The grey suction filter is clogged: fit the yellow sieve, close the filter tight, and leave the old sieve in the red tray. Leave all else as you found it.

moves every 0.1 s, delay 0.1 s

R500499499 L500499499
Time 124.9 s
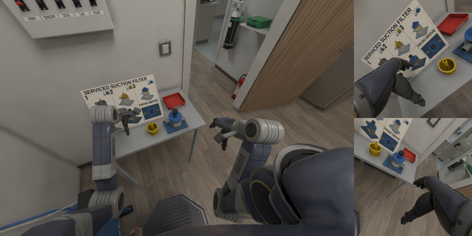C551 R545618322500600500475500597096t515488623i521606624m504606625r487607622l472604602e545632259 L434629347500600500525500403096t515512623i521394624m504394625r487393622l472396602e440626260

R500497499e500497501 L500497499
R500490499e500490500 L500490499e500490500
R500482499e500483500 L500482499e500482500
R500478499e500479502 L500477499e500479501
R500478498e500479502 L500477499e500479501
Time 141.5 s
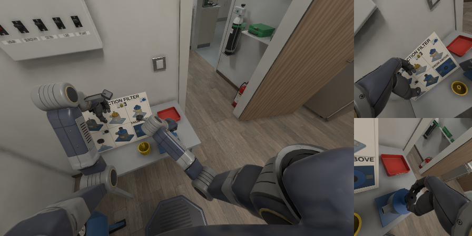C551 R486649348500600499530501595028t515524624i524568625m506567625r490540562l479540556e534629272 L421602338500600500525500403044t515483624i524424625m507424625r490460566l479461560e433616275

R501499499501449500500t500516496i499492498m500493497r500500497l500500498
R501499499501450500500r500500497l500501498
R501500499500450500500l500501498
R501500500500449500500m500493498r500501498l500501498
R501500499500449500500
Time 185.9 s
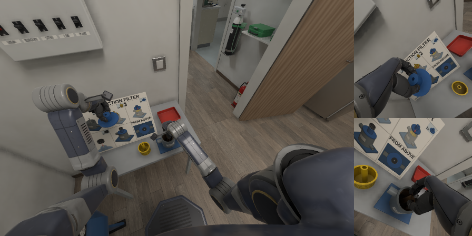C551 R486659348500600500461501592020t515531624i524565625m506566625r490540566l479539560e545631267 L421603338500600500525500403026t515475624i524434626m506434625r490457556l478458551e434616274

Rt501512497i499494499m500495498r500500497l501500497
Rt500497501i500500501m500500501r500500501l500500501
Rt500494501l500500502
Rt499493502i501503501
Rt500497501
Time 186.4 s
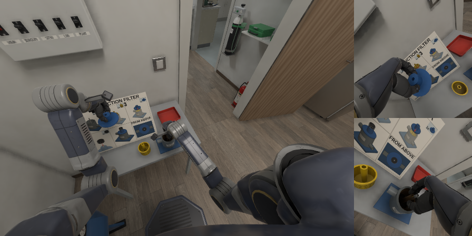C551 R486659348500600500461500592021t515529624i524565626m506565626r490540566l479539560e545631267 L421603338500600500525500403026t515475624i524434626m506434625r490457556l478458551e434616274

R501499500
Rt500501500
R501499499
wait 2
Rt500506500i500494500m500494500
R501499498
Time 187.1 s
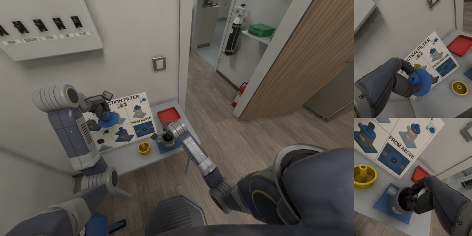C551 R486658348500600500461500592019t515530625i524564626m506564626r490540566l479539560e545631267 L421603338500600500525500403026t515475624i524434626m506434625r490457556l478458551e434616274

Rt500506500i500493500m500494500
Rt500506500i500493500m500494500
Rt500501499i499498499m500494499
R500500500m500494500
Rt501508498i499493498m500499499
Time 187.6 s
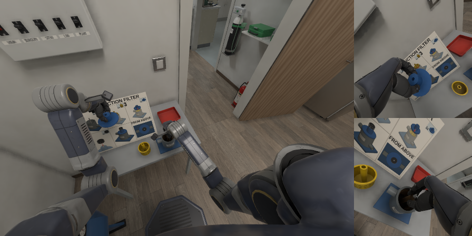C551 R486658348500600500461501592009t515533625i524559626m506554626r490540566l479539560e545631267 L421603338500600500525500403026t515475624i524434626m506434625r490457556l478458551e434616274

R500498500t501514496i499491498m500499498r500500498l500500498
R500491499t501516496i499491498m500498498r500500497l501500497
R500481499i498491497r500500497
R500471500t504514496i497490497m500496499r500500497l501501497
R500463500t505514496i497488496m500496498r500500497
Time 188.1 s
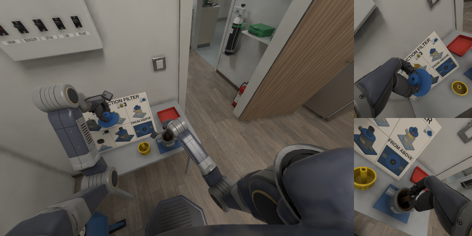C551 R486651348500600500461500592004t512537624i525558627m506553625r490540562l479540556e543631269 L421603338500600500525500403026t515475624i524434626m506434625r490457556l478458551e434616274

R500463498t506516495i497488496r500500497l500500498
R499464497r500500497l500500498
R499464498l500500498
R499464500i496487495m499497499r500501497l500501498
R500466503
